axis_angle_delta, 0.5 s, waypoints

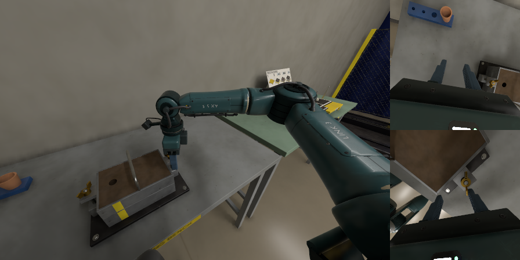R 456 -54 132, 0 0 -100, 96 -27 0, 60. L 402 423 244, 42 12 -90, 29 -96 1, 41. Base. Camera 115 -26 476, 80 -24 -55, -28 -96 0

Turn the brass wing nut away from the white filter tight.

right position: -1.7 3.3 -0.1; rotation: -0.02 0.03 1.00 16.2; gripper: 6.0
left position: 0.0 0.1 0.0
base: 0.0 0.0 0.0
